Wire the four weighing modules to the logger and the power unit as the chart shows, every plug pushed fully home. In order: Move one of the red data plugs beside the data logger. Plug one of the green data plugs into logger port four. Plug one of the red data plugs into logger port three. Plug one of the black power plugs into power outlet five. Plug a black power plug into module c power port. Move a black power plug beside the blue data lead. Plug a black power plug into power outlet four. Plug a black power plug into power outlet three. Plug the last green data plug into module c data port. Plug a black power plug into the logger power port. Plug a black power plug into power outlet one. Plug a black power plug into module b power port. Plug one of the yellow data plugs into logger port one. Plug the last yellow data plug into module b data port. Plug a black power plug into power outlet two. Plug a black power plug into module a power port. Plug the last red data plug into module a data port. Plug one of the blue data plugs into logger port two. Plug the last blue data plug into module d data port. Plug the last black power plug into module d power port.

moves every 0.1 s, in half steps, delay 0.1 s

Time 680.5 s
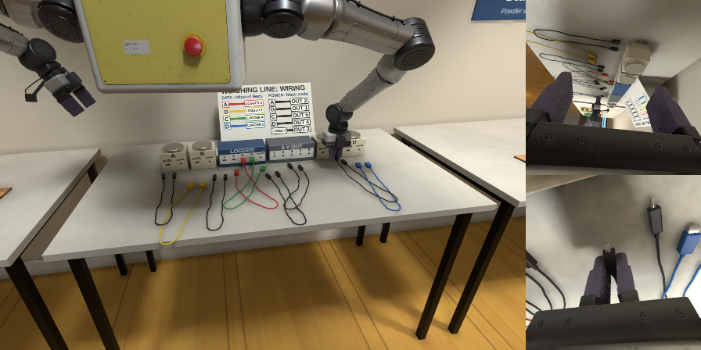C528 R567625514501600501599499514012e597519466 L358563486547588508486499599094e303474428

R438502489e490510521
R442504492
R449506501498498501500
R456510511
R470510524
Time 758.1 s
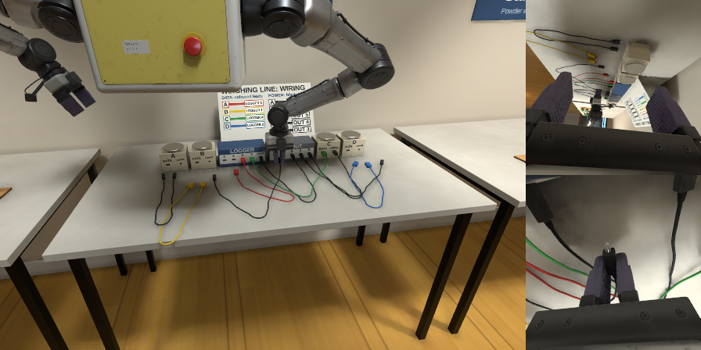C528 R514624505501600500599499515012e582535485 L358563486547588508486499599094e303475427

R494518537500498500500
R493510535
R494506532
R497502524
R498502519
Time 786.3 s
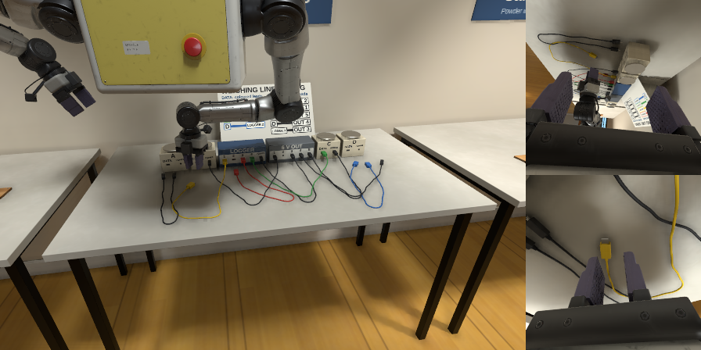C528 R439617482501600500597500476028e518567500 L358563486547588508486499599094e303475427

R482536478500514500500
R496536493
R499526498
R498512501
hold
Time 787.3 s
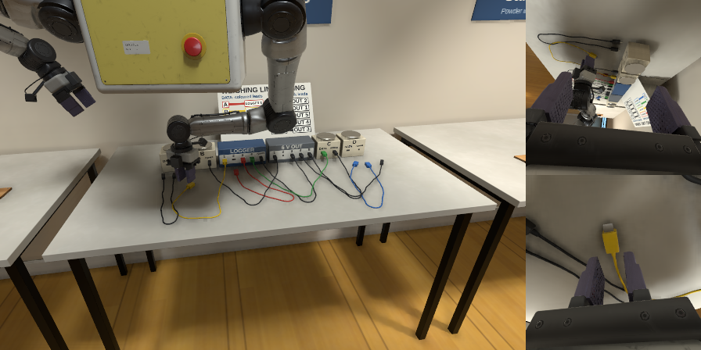C528 R434626477501600500594499465028e513572494 L358563486547588508486499599094e303475427

R504524507
R503528505500502500500e502502499
R502526504
R501520502
R500516500
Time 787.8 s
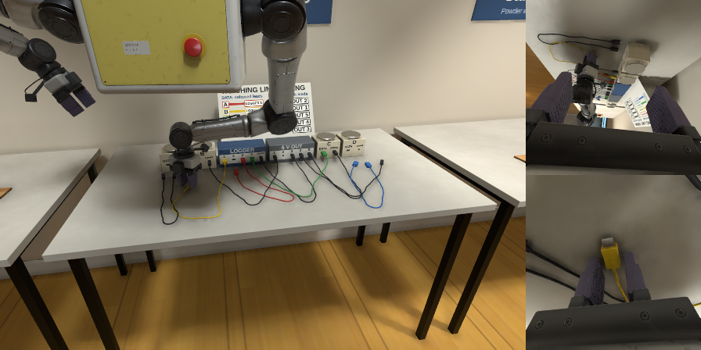C528 R434632478501600500593499464028e513573493 L358563486547588508486499599094e303475427

R499510498
R499506498
R500504500
hold
hold
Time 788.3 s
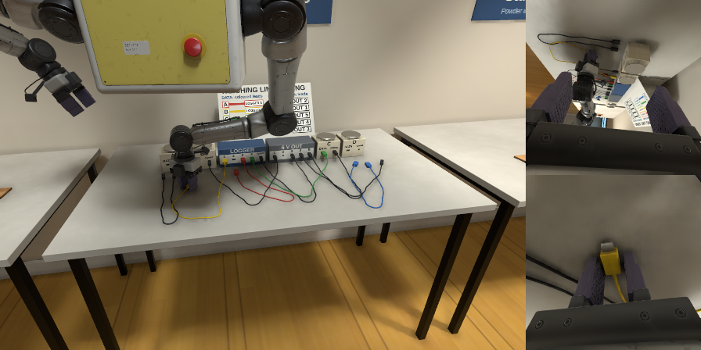C528 R434634478501600500593499464028e513574492 L358563486547588508486499599094e303475427

hold
R500500500500500500472
hold
hold
hold
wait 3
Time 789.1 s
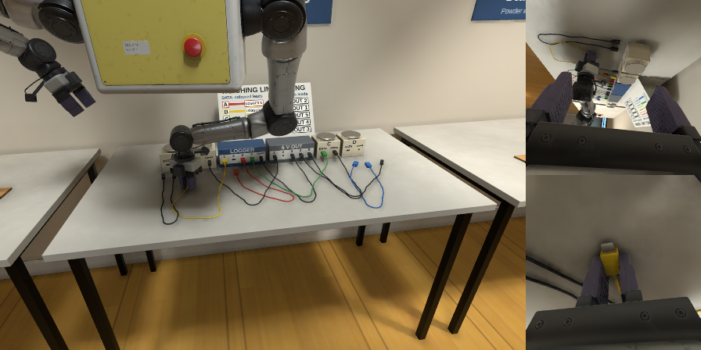C528 R434634478501600500593499464017e513574492 L358563486547588508486499599094e303475427

hold
R501494502
R500488504
R502482508
R504476512500498500500
R507472519500488500500
R510474529500476500500
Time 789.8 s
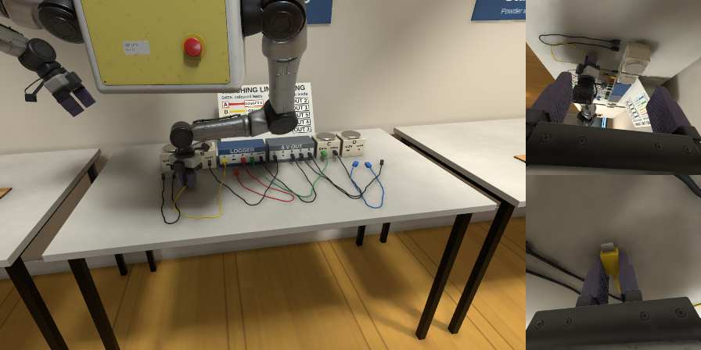C528 R435630479500600500593500464017e514573493 L358563486547588508486499599094e303475427

R510482537500468500500e508468538
R510490542500466500500e507466539
R508496543500468500500e507468535
R508498543500468500500
R506500542500468500500
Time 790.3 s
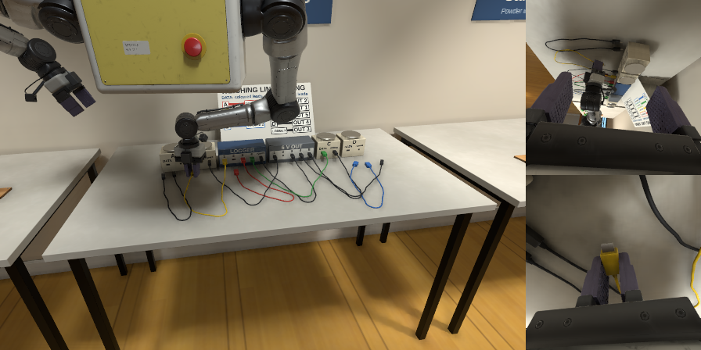C528 R437626489500600500599500490017e516565502 L358563487547588508486499599094e303475427

R503504541500470500500
R499504538500476500500
R495504534500482500500
R495502530500490500500
R497500524
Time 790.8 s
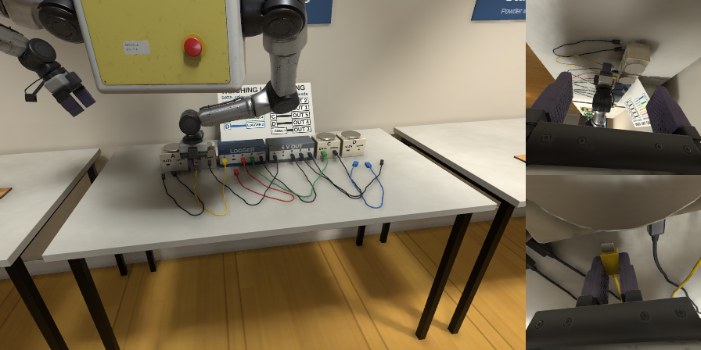C528 R438627500500600500599500514017e516560508 L358563486547588508486499599094e303475427

R498500519
R498502514
R499502512
R499502507
R500502504
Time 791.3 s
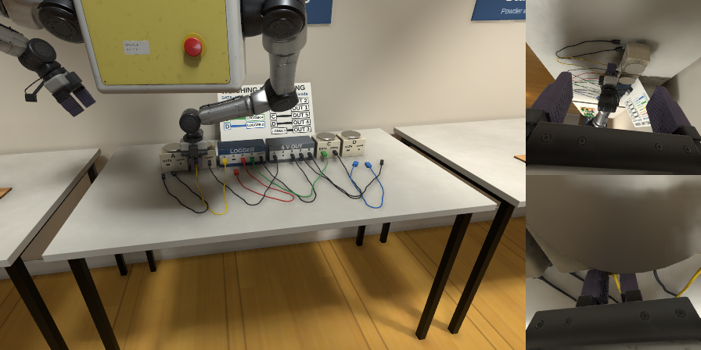C528 R437627505500600500599500516017e515559509 L358563486547588508486499599094e303475427

hold
hold
R499498503
R496498506
R497498508
R498500505
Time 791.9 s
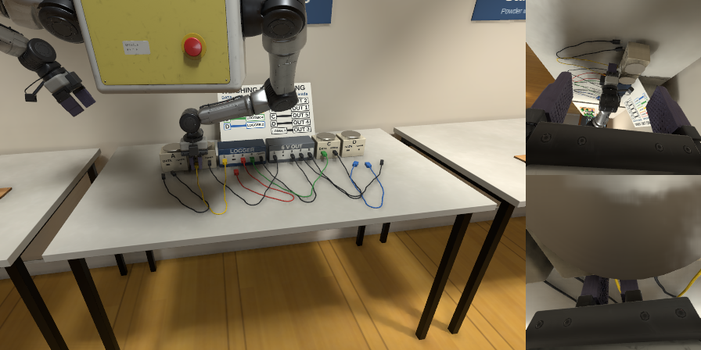C528 R437627506500600500599500516017e515558509 L358563486547588508486499599094e303475427

R498500505
R499500507
R498500510
R499500512
hold
